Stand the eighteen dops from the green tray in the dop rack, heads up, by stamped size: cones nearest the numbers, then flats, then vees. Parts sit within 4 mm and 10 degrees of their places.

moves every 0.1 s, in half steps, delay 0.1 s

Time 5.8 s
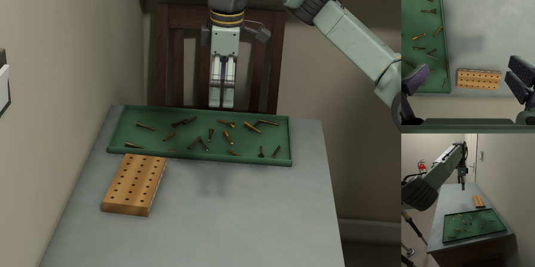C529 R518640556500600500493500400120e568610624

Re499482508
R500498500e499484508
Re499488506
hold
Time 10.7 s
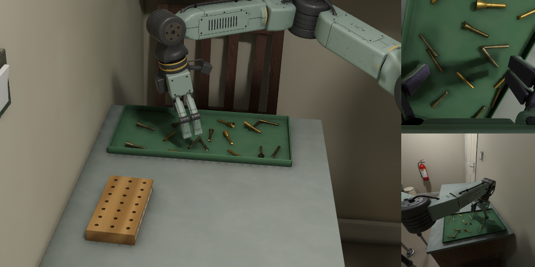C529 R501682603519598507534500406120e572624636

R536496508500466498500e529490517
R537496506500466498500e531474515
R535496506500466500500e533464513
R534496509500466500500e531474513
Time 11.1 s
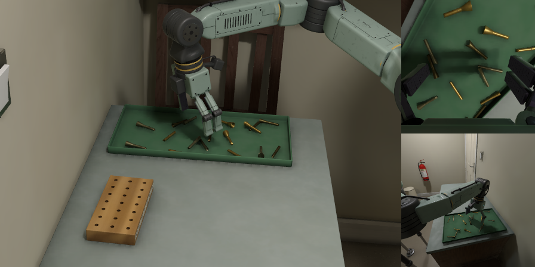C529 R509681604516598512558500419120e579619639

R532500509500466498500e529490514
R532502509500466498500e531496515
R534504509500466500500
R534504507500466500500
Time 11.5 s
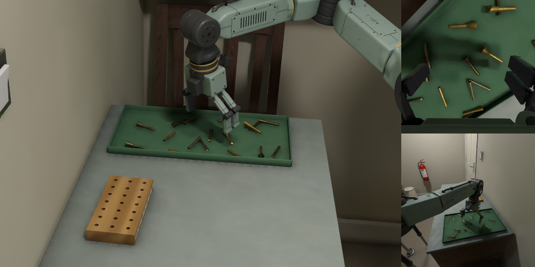C529 R516682606513598516577500436120e586617642

R534504507500466500500
R534504507500466498500
R534504507500466498500
R534504507500466500500e537496514
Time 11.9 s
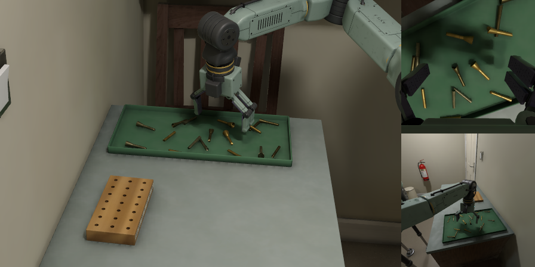C529 R523683608509598519591500458120e593618646

R535504506500466500500
R535502506500466500500
R534502507500466498500
R530500507500468498500
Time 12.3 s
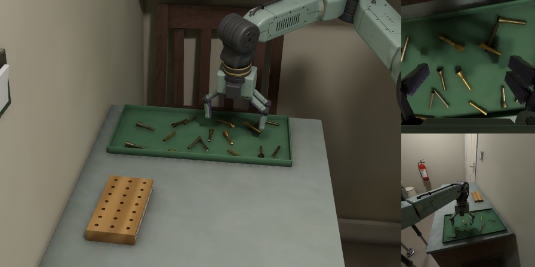C529 R531683609503598521599500483120e602618649

R519500505500480500500
R506500501500494500500
hold
hold
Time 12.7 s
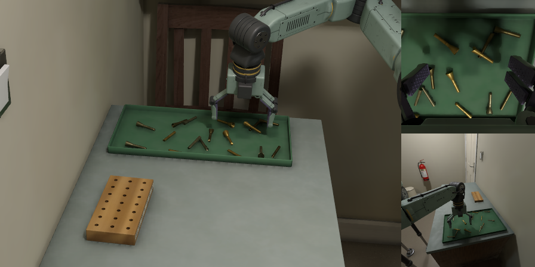C529 R533683610502598521600500492120e606619650

R500500500500510502460
R500498500499518504460
R498496500499526504460e502494498
R496496501499534506460e500490498
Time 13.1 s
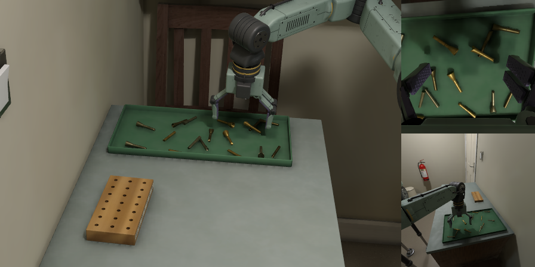C529 R533683610502598520598502480109e606619650

R494496499499536506460e498494498
R491496497497536509460e496496499
R489496498497536509460
R488494498499536506460
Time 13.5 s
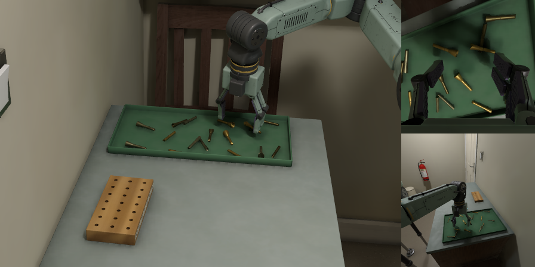C529 R531682609501598518589507454073e605617649

R487498496499536506460
R485498496499536506460
R483496497499536506461
R481496497499536506500e487492494
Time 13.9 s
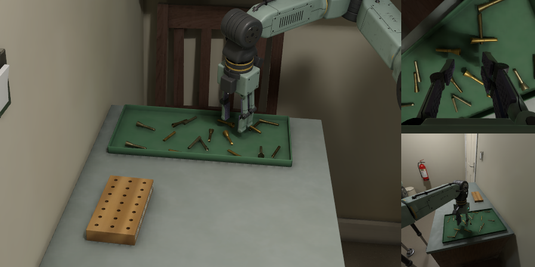C529 R528681609502598517573510432037e602618649

R481498497499536506500e487492494
R481498495499534506500e487496494
R479498493499536506500e485498494
R479498493499536506500e483498495
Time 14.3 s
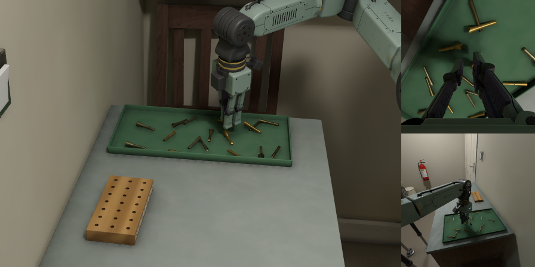C529 R524681608502599516551513415016e599616647

R479498493499536506500e483496495
R477500494499536506500e481496493
R477498494499534506500e481498493
R474496492497536507500e480498491
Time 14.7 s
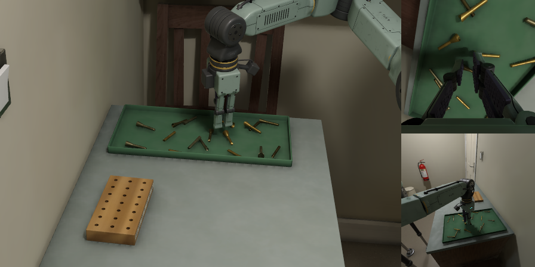C529 R519680606502599515526514404016e594616646

R474496492497536507500
R472496492499536504500
R472496492499536504500
R475500494499534504500
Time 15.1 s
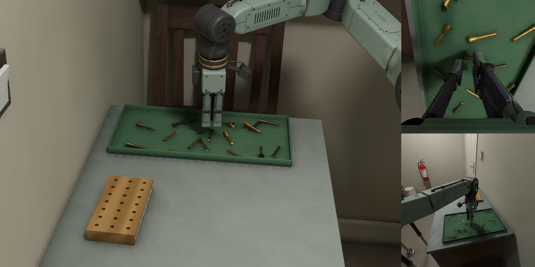C529 R513679605502599513499513401016e589616644

R475500494499536506500
R477500494499536506500e482494489
R475500494499536504500e482492487
R473500494499536504500e480496487
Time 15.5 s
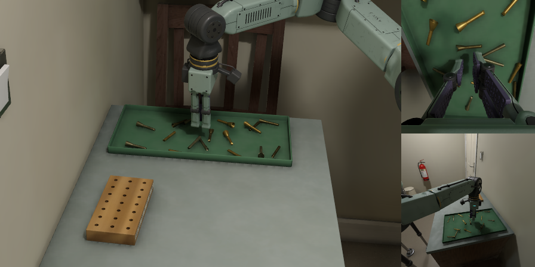C529 R508680603502599511472511405016e585615641

R472500492499536504500e478500489
R474502492499536504500e480500489
R475504494499536504500e480500489
R477504496499536504500
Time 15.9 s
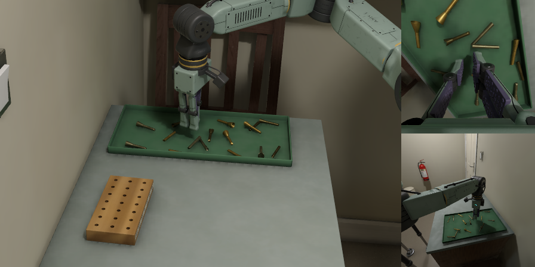C529 R502680602502599510447509416016e580615639

R477502496499536504500
R477504496499536504500
R479502493499536504500
R479502493499536504500
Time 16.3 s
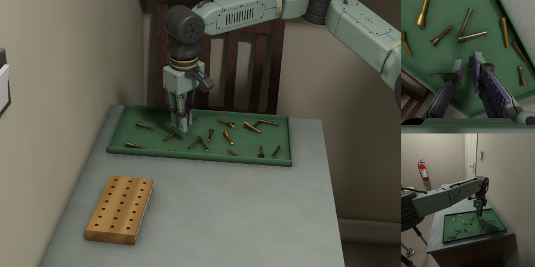C529 R497681601502600508426507433016e577616637

R481502493499536504500e486494488
R481502495501536504500
R481500495501536504500
R483500495498536502500
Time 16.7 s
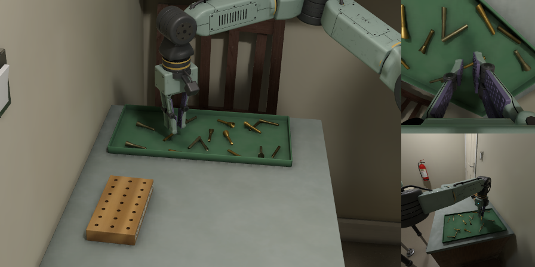C529 R493681600501600508410504456016e573615634

R485502496498536502500
R488502498498536502500
R487502496499536504500e493496493
R489504498499536504500e495494495
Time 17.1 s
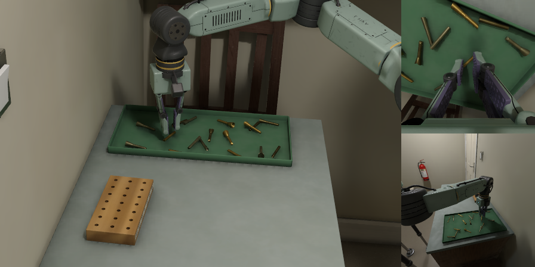C529 R490681599501600506402502482016e571615633

R491504497498536502500e495496495
R494504499498536502500
R496504499498536502500
R498504500498536502500
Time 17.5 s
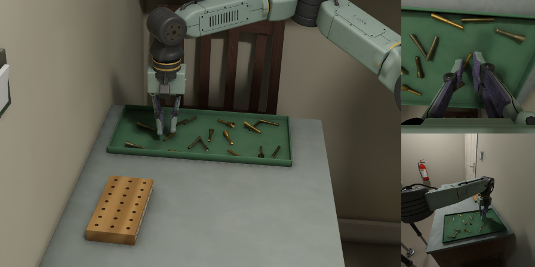C529 R488682598501600505400501509016e570615632

R500504500498536502500
R500504500498536500500
R500504500498536500500e500494498
R500504500498534500500e502492498
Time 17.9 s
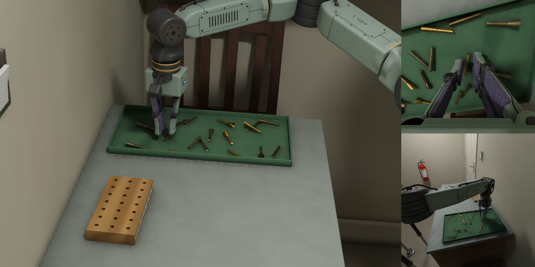C529 R488683598501600503407500536016e570615632

R500502500500528502500
R502502500500518502500
hold
hold
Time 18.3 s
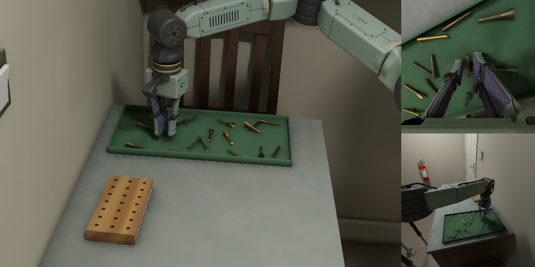C529 R489684598501600503413499549016e571614632

hold
R498514500
R500524500
R500524500
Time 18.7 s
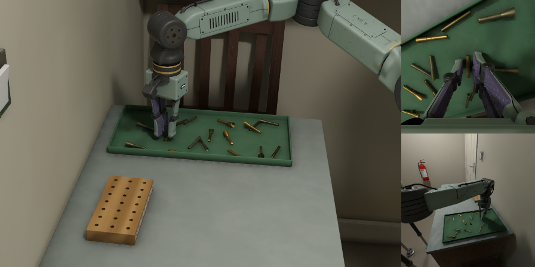C529 R489686598501600503413499549016e571616632

R500514500
R500506500
hold
hold
R500502500500500498484
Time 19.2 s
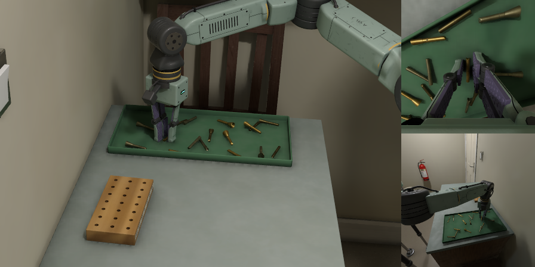C529 R489688598501600503413499549016e571617632

hold
R500504500500500500500
hold
R502502500
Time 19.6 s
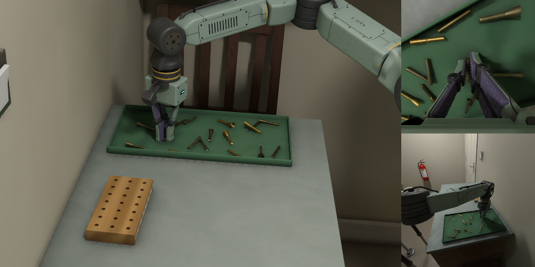C529 R488688598501600502413499549006e570617632

hold
hold
R502484498500496498500
R502468498500490498500
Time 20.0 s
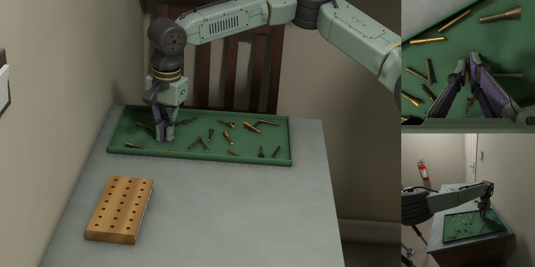C529 R489687598501600502412500548006e571617632

R500464498500478500500
R498474500500468500500e502488498
R498482500500464498500e500490498
R500484500500462498500e500496498
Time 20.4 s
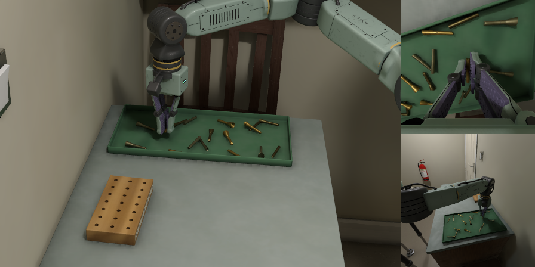C529 R489681598501600502404501529005e571614632

R500484498500462500500e500498500
R499482496500464500500e500498498
R499482494500464498500e497498496
R499486492500462498500e495500497
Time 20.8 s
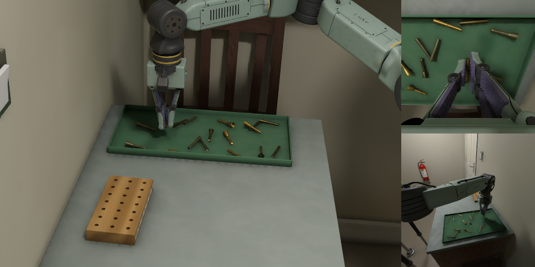C529 R489677597501600503400501502005e571614632

R498486490500462498500
R498486488500462500500
R496488488500462500500
R496490488500464500500
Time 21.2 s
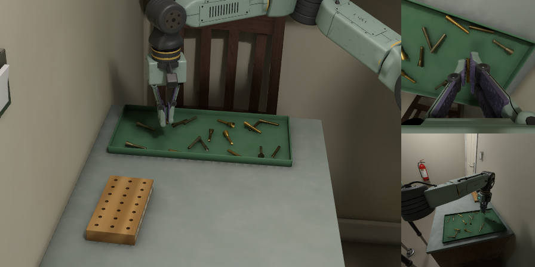C529 R488674595501600503404502473005e570614631

R496490488500464500500
R496488487500464502500e497494496
R495488485501462504500e499492496
R495492485501464506500
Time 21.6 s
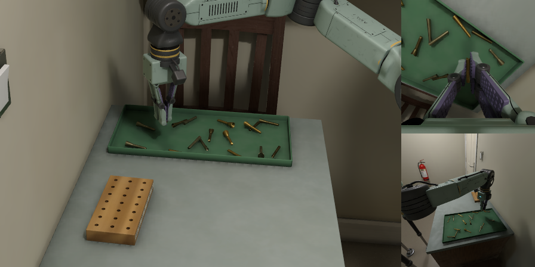C529 R487672592499600503415500447005e569613630

R498496490501478504500
R500498498
hold
hold
R497498492502486502500
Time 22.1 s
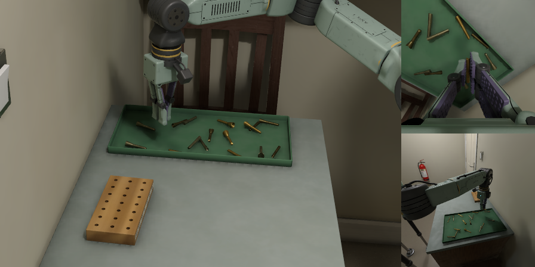C529 R487671591497600503421499439005e569614630

R493496485503470506500
R493494481505464507500
R495494485505464507500
R495494483505462507500e502494500
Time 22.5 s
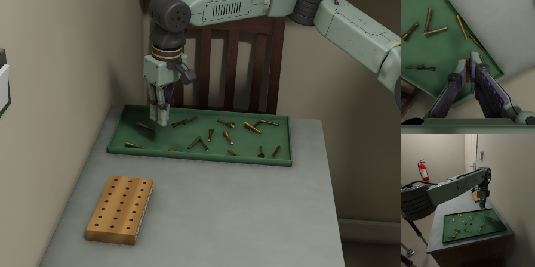C529 R486670588492600505435498424005e569614630

R495496481505464507500e502494500
R494498479508464509500e500496498
R494500479508464509500
R493500481507466507500
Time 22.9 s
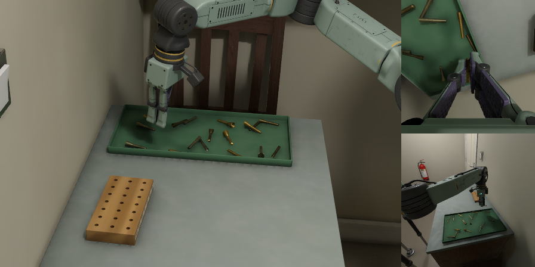C529 R484670584485599507458500409005e569613630

R492500479507466507500
R492500479510466509500
R494498479512464510500e502492498
R494498479511466508500e501490496
